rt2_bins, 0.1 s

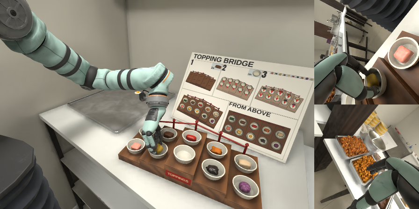R 390 -210 284, 0 0 -100, 100 0 0, 81, tips 13 -10 103, 18 89 104, 3 89 105. L 350 314 65, 30 -4 -95, 13 99 0, 15, tips 13 -19 104, 13 -57 105, 6 -37 60. Base. Camera 448 -19 394, -25 84 -48, 96 29 1

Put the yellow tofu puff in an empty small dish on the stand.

0 128 128 128 128 128 128 0 128 128 128 128 128 128 128 128 128 128 128 128 129 137 128 189 128 129 128 128 128 128 128 128 128 128 128 128
